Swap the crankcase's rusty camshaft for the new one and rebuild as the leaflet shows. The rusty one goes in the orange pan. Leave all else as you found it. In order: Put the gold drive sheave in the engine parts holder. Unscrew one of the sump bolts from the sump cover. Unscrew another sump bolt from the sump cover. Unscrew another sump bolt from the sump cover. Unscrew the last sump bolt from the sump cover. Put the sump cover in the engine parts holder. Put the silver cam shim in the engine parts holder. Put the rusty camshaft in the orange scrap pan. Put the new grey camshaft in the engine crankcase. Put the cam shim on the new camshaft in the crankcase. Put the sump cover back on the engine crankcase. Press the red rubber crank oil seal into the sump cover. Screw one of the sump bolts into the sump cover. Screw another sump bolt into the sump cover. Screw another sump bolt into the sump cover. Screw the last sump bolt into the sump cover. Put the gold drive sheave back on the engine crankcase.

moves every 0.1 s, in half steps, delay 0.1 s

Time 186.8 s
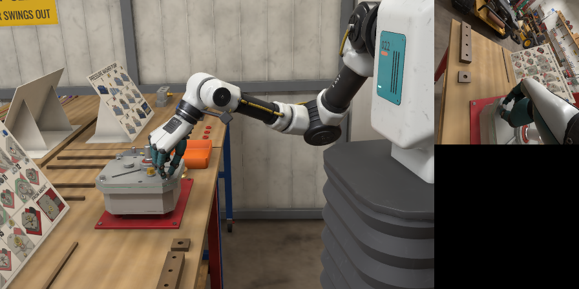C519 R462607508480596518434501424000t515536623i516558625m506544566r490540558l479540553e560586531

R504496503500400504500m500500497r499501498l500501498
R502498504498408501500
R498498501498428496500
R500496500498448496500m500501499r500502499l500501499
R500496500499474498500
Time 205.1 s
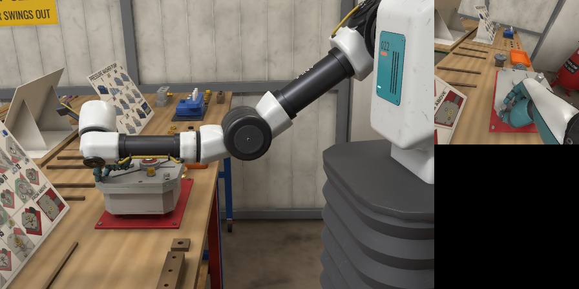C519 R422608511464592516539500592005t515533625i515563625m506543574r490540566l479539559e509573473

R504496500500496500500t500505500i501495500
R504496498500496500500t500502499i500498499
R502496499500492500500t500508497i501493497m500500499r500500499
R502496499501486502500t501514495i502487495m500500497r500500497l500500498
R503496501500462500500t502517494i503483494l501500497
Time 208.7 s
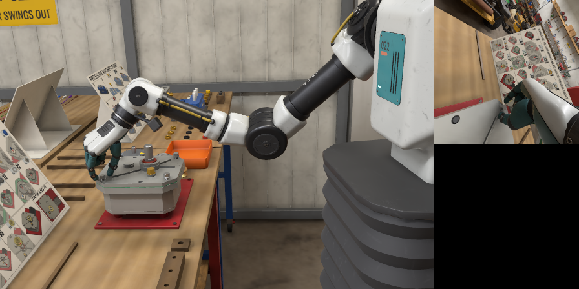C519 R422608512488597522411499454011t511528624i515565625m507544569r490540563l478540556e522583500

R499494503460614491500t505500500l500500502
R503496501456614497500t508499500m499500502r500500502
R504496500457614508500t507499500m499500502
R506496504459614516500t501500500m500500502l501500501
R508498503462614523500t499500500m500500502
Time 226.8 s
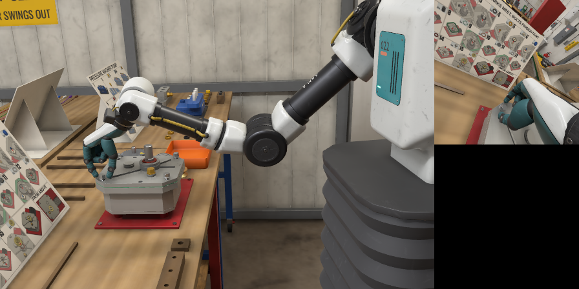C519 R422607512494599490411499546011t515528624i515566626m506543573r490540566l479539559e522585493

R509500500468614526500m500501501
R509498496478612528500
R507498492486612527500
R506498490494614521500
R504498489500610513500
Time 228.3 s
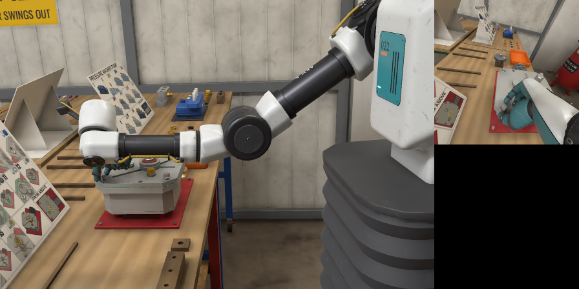C519 R422608511463592516539500592010t515529624i515564626m506544574r490540566l479539560e509572473

R501496497501496502500t500505500i501494500
R504496498501496502500t500504500
R504496498500496500500t500504500i500498499
R503496496500496500500t500504500
R501496497500494500500t500501500i500496499
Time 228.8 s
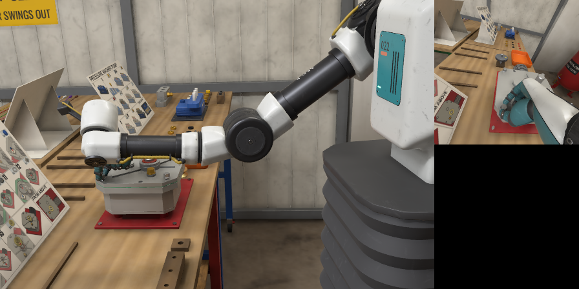C519 R422608511463592515537500593002t515535625i515561626m506544574r490540566l479539560e510574473

R504496498501492502500t501506498i502489498m500500499r500500499l500500499
R503496501500476500500t501512495i503483494m500500497r500500497l500500497
R504496503500450500500t501516494i503480492
R502496504501422497500m500500497r500500497l501500497
R502496504500398491500i503482493m500500497r500500497
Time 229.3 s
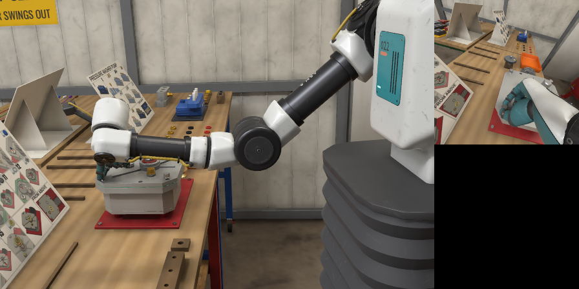C519 R422608511461592506514500599000t515536624i516558625m506544571r490540563l479540557e514579475

R500494504504386485500m500500497l501501498
R496494502511384477500m500500497r500500497l500500498
R495494498518384473500
R494494496527386473500m500500497r500501497l500500498
R495494494533388477500
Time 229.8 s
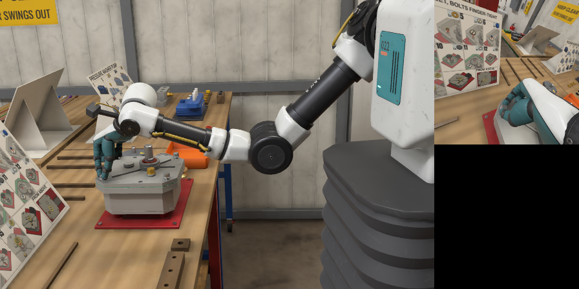C519 R422607512488598486422499563000t515536624i516558625m506544567r490540559l479540553e522586491

R498494492540390483500t502516494m500500497r500501498l500501498
R500496491545390487500
R504496489546388498500m500501497r500501499l500501499
R506498490545386505500
R508498494540384514500
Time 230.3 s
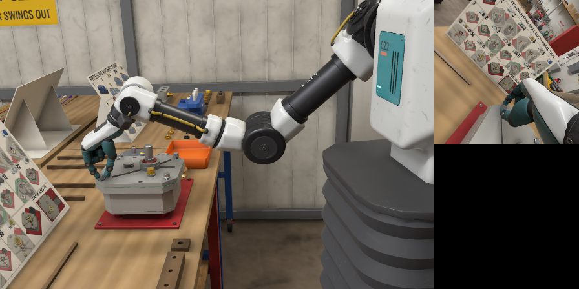C519 R421607511497599514401499484001t515536624i516558625m507545563r490542557l478541551e521583496

R509498496533386517500i503483494r500501499
R511498499522390518500
R510498502514394515500
R506498504508412512500
R504496503503438507500
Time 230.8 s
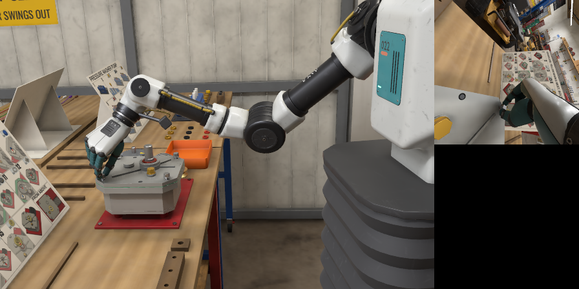C519 R422607511464592517459500409001t515535624i516558626m507545562r490542556l478541551e522579509

R503496501499466503500
R502496499500486500500
R502496499500496500500
hold
hold
Rt500510497i502490497
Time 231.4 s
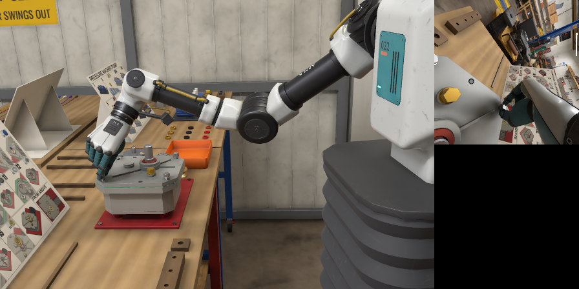C519 R422607511461591511474500403002t516535624i516558626m507545562r490542556l478541551e520576511

Rt500502500i500498500
R503498496500508500500t500498500i500501500
R503498496499522498500t500496500i499503500
R502498495497548495500t499494500i499507499m500500502r500499501l500499501
R499496494497574493500t499494500i499507499m500497504r500497503l500499504
R497494493491594486500t499497500i499504500m500499505r500498506l500499503
R495494494483606484500i500501500m500499508l501499506
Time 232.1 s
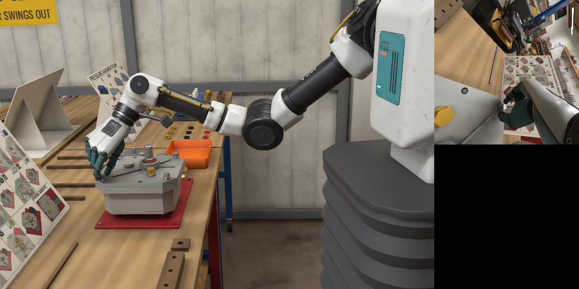C519 R422608511471593521441500419011t515528625i515566625m507544565r490540558l478540554e523582505

R495492498474612484500r500500503l501499504
R496494500466614485500m500500505r500500502l501499504
R498494501460614491500r500500502l500500502
R501496506457614499500m499500502r500500502
R503496507457614508500r500500502
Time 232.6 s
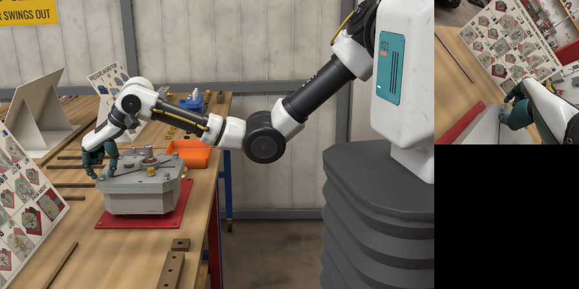C519 R421607511499600508400499500012t515528624i515566625m507543573r490540564l479539559e521583495

R507498505456612515500r500500502
R509498500462612523500
R511498499468614526500
R509498496478614528500
R508500494485614525500
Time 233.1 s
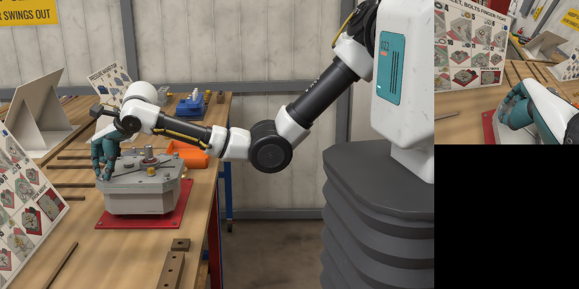C519 R422607512481597484434499575011t515528624i515566625m506543574r490540566l478539559e523587489

R505500491494614519500
R502496490500610513500
R499494489501598506500
R500494491501576502500
R502494495502546499500
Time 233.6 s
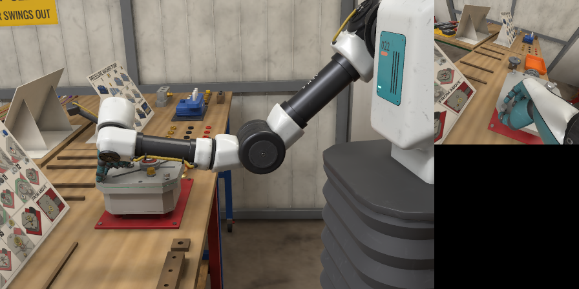C519 R422608511460591508520500598011t515528624i515566625m506543574r490540566l478539559e515580475

R504496498501520497500
hold
hold
hold
R503496496501498502500t500505500i500495500
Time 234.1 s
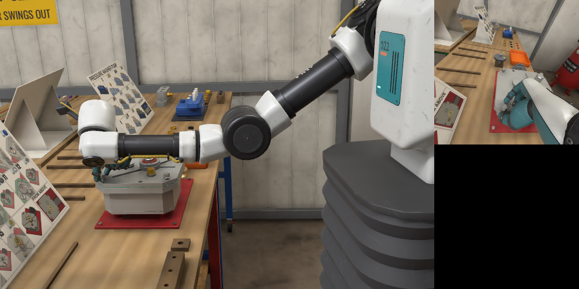C519 R422608511464592516540500592011t515528624i515566625m506543574r490540566l478539559e509572473

R503496496501496502500
R504496498500496500500t500505500i500495500
R504496498500496500500t500505500i500495500
R504496498500496500500t500504500i500499500
R504496498500496500500t500505500
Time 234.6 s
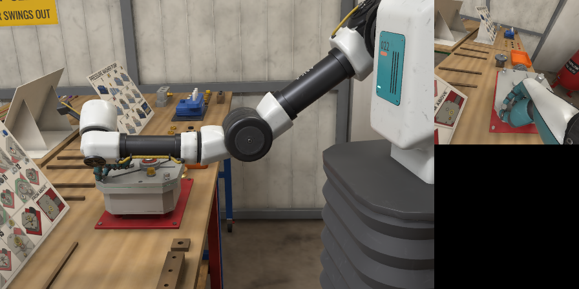C519 R422607511463592515538500593003t515534624i515561626m506543574r490540566l478539559e510573473

R502496499500492500500t500503499i501494499
R502496499501486502500t501509497i502487496m500500498r500501498l501500498
R503496501501462502500t501514494i503481493m500500497r500500497
R504496503500436500500t501516494i503481493m500500497r500500497l501500497
R503496505499408494500t502515494m500500497r500500497
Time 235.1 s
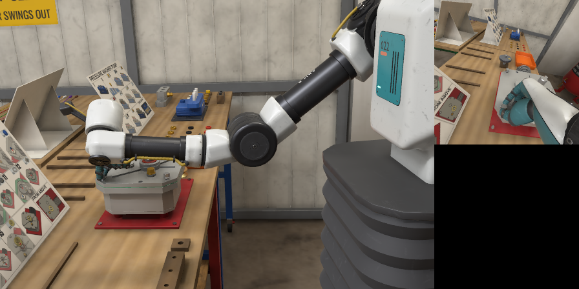C519 R422608511461592508520500598000t515536624i516559626m506544572r490540564l479539558e516581476

R500496504503392488500m500500497r500500497l500500498
R497494504508384480500m500500497r500500497l500500498
R496494500515382475500t502516494m500500497r500500497l500501498
R495494498523384473500
R495494494530390474500m500500497r500501497l500501498
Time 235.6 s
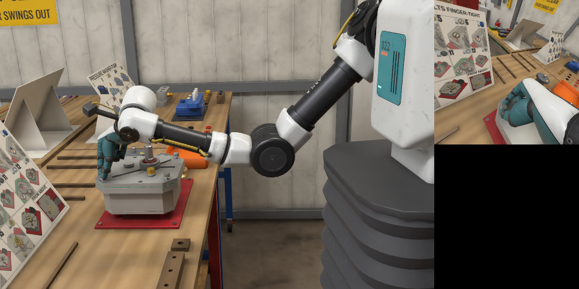C519 R422607512477596485443499582000t515536624i516559626m506544568r491540560l479540554e523587488

R496494491539390479500
R499494489541390484500m500500497l500501498
R502496490545390492500m500500497r499501499
R506496490545388501500
R507498492543386510500
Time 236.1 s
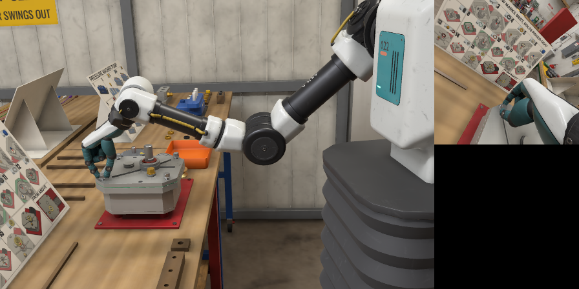C519 R421607511500600507400499503000t514536624i516558626m506544564r490541557l478541552e521583495

R511498495535386517500i503483493m500501499r500502499
R510498497527386518500
R509498500519390517500
R508498503511402514500
R505496502504426509500
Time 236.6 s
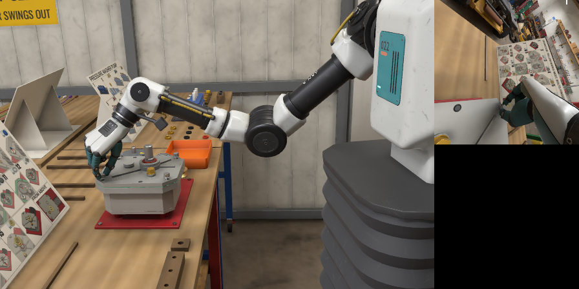C519 R422607511471593522440500420001t515535624i516558625m506545562r490543556l478541551e523582506

R505496502500450504500
R504496498499476503500
hold
hold
R504496498500498500500t501515495i502487495
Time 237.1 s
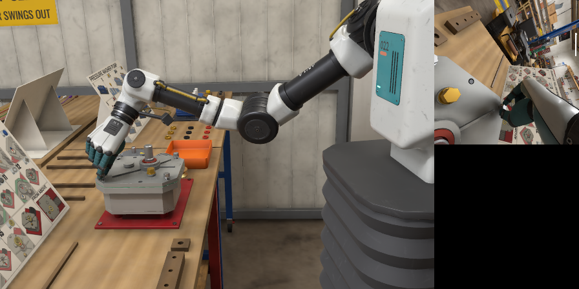C519 R422607511460591510474500403001t515535624i516558625m506545562r490543556l478541551e520576511

R504496498502500499500t501506498i501494498
R501496497502508499500t500499500i500501500
R502496495499522498500t500497500i500502500
R500496496497548495500t500496500i499504500
R500496496496574491500t500495500i499506500m500499504r500498504l500499502
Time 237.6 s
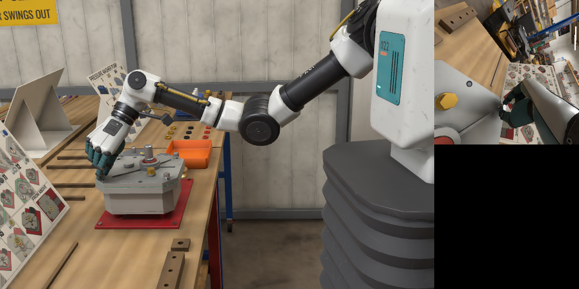C519 R422607511463592514465500406005t515532624i516560625m506545562r490543556l478541551e521577510

R497496495489596487500l501497503
R495494494484606485500m500499508r500498507l500498505
R494494496474612484500m500500505
R494492501466614485500m500500503l501500503
R498494505460614491500m500500502r500500502l501500502
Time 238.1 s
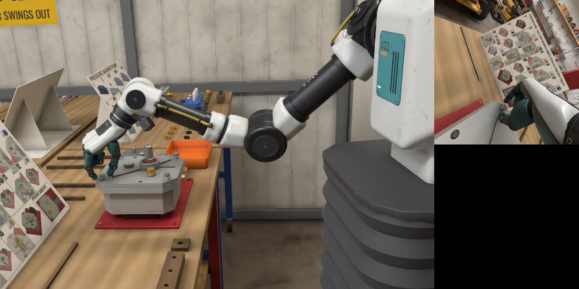C519 R422607511491598520407499462012t515528624i515566625m506544570r490540563l478539557e522583500

R501494506457612499500m500500502r500500502
R505496506457612508500m500500502r500500502l500500502
R507498505458614514500m500500502
R508498503461612521500m500500502
R508498498468612526500m500500502
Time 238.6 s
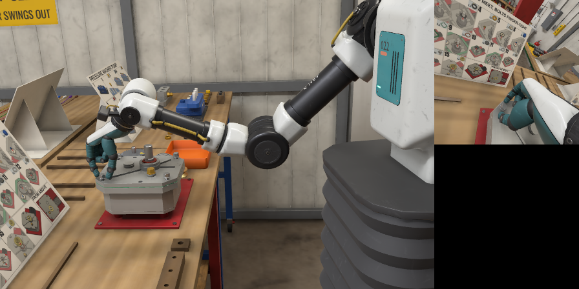C519 R422607512491599488416500554012t515528624i515566625m506543573r490540566l479539559e522585493

R509498496478614528500
R510500493487614524500
R506498490494614519500
R503496488498612514500
R499494489501596506500
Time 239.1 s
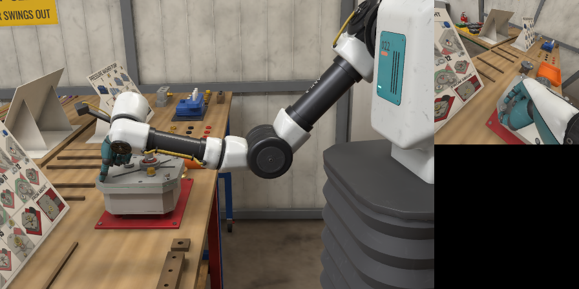C519 R422608511461592497495501600011t515528624i515566625m506543574r490541566l479539560e521586480

R498496492503578501500
R501496497502546499500
hold
hold
hold
